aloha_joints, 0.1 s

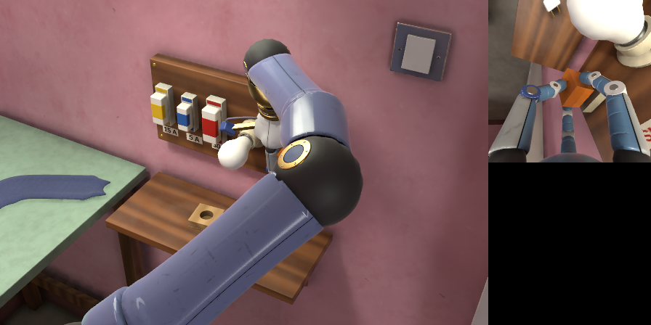R joints 49 56 82 92 111 -70 -133, 620 -23 1012, 31 -4 -95, 95 -9 31, 33, tips 0 -15 147, 28 10 149, -27 10 150. Torso joints 530. Camera -210 -335 1672, 72 35 -60, 43 -90 0
[0.858, 0.970, 1.426, 1.614, 1.930, -1.213, -2.316, 0.23, 0.000, -0.015, 0.147, 0.028, 0.010, 0.149, -0.027, 0.010, 0.150, 0.530]

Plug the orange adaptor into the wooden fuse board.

[0.853, 0.972, 1.423, 1.609, 1.925, -1.211, -2.317, 0.13, 0.000, -0.012, 0.146, 0.016, 0.009, 0.147, -0.014, 0.010, 0.147, 0.530]
